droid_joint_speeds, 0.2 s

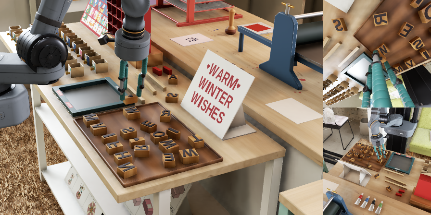R joints 27 -33 18 130 13 38 -23, 476 20 83, 1 21 -98, 0 -98 -21, 47. Torso joints 731. Base. Camera -115 -1358 766, 41 80 -44, 89 -45 1

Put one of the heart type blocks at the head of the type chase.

[0.01, 0.00, 0.00, 0.00, 0.01, 0.00, -0.02, 0.68, 0.000, 0.000, 0.251, 0.00]
